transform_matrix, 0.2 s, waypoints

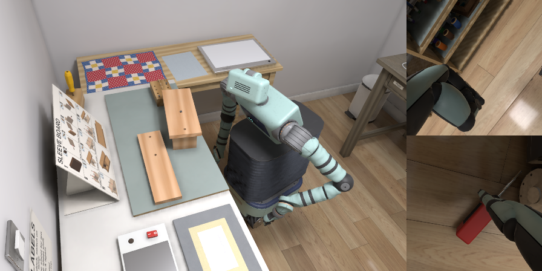R 215 -335 110, 51 -59 -62, -41 47 -78, 25, tips 46 87 63, 22 121 81, 4 129 85. L 264 320 339, -28 12 -95, -88 38 30, 0, tips 18 -37 68, 15 -39 104, 5 -37 62. Base. Camera 1123 805 1867, -43 -57 -70, -82 56 5
right matrix: -0.756 -0.407 0.513 0.215 -0.655 0.467 -0.594 -0.335 0.001 -0.785 -0.620 0.110; gripper: 0.025; thumb: 0.046 0.087 0.063; index: 0.022 0.121 0.081; middle: 0.004 0.129 0.085
left matrix: -0.395 -0.876 -0.276 0.264 -0.919 0.378 0.116 0.320 0.003 0.300 -0.954 0.339; gripper: 0.000; thumb: 0.018 -0.037 0.068; index: 0.015 -0.039 0.104; middle: 0.005 -0.037 0.062
base: 0.000 0.000 0.000

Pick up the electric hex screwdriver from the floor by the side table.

right matrix: -0.755 -0.409 0.512 0.215 -0.656 0.469 -0.592 -0.334 0.002 -0.783 -0.622 0.110; gripper: 0.026; thumb: 0.046 0.088 0.063; index: 0.022 0.122 0.080; middle: 0.004 0.131 0.083
left matrix: -0.395 -0.876 -0.278 0.264 -0.919 0.378 0.116 0.319 0.003 0.301 -0.954 0.339; index: 0.014 -0.040 0.104
base: -0.009 0.008 0.000
